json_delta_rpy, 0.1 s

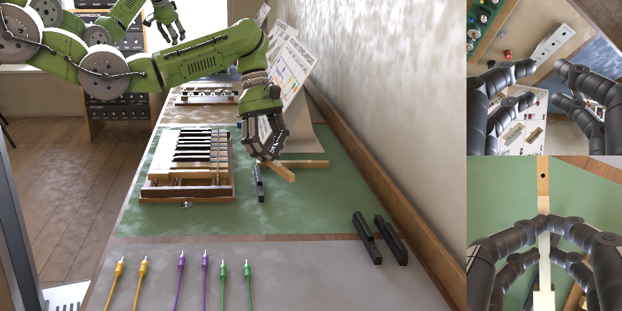R 554 -293 113, 8 -44 -89, -99 -15 -1, 0, tips 19 -2 145, 18 7 145, -18 10 146, -18 -10 146. L 482 525 239, 32 42 -85, -44 86 26, 15, tips 19 16 146, 18 -16 146, -18 -16 146, -18 15 146. Base. Camera 250 -1051 486, 25 87 -42, 96 -28 0

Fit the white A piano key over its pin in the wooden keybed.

{"right": {"position": {"x": -16.7, "y": 10.1, "z": -0.2}, "rotation": {"roll": 0.4, "pitch": 0.0, "yaw": 7.1}}}
